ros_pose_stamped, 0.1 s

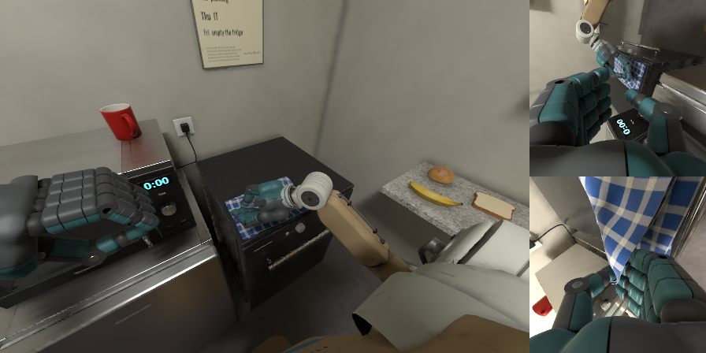R 479 -210 100, 65 40 -64, -75 21 -63, 0, tips 0 -13 180, 43 7 184, 14 7 184, -14 7 184, -43 7 184. L 391 48 310, 8 -85 -51, -10 51 -86, 26, tips 0 27 180, 43 -24 183, 14 -24 183, -14 -24 183, -43 -24 183. Head -31 39. Camera 96 -45 576, 66 -41 -63, -52 -85 0
right_pose: {position: {x: 0.4788, y: -0.2104, z: 0.1000}, orientation: {x: -0.624, y: 0.656, z: -0.087, w: 0.416}}
right_gripper: {position: 0.0000}
right_thumb: {thumb_x: 0.0000, thumb_y: -0.0129, thumb_z: 0.1803}
right_index: {index_x: 0.0427, index_y: 0.0073, index_z: 0.1837}
right_middle: {middle_x: 0.0142, middle_y: 0.0074, middle_z: 0.1837}
right_ring: {ring_x: -0.0142, ring_y: 0.0073, ring_z: 0.1837}
right_little: {little_x: -0.0427, little_y: 0.0072, little_z: 0.1837}
left_pose: {position: {x: 0.3913, y: 0.0485, z: 0.3097}, orientation: {x: -0.062, y: 0.868, z: -0.492, w: 0.012}}
left_gripper: {position: 0.0260}
left_thumb: {thumb_x: 0.0000, thumb_y: 0.0275, thumb_z: 0.1802}
left_index: {index_x: 0.0427, index_y: -0.0243, index_z: 0.1833}
left_middle: {middle_x: 0.0142, middle_y: -0.0243, middle_z: 0.1833}
left_ring: {ring_x: -0.0142, ring_y: -0.0243, ring_z: 0.1833}
left_little: {little_x: -0.0427, little_y: -0.0243, little_z: 0.1833}
head: {pan: -0.549, tilt: 0.681}

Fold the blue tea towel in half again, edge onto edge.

right_pose: {position: {x: 0.4986, y: -0.2181, z: 0.1264}, orientation: {x: -0.591, y: 0.670, z: -0.082, w: 0.442}}
right_thumb: {thumb_x: 0.0000, thumb_y: 0.0106, thumb_z: 0.1684}
right_index: {index_x: 0.0427, index_y: -0.0031, index_z: 0.1790}
right_middle: {middle_x: 0.0142, middle_y: -0.0031, middle_z: 0.1790}
right_ring: {ring_x: -0.0142, ring_y: -0.0031, ring_z: 0.1790}
right_little: {little_x: -0.0427, little_y: -0.0032, little_z: 0.1790}
left_pose: {position: {x: 0.3911, y: 0.0485, z: 0.3097}, orientation: {x: -0.061, y: 0.868, z: -0.492, w: 0.012}}
left_gripper: {position: 0.0264}
left_thumb: {thumb_x: 0.0000, thumb_y: 0.0275, thumb_z: 0.1803}
left_middle: {middle_x: 0.0142, middle_y: -0.0248, middle_z: 0.1833}
left_ring: {ring_x: -0.0142, ring_y: -0.0248, ring_z: 0.1833}
head: {pan: -0.548, tilt: 0.681}
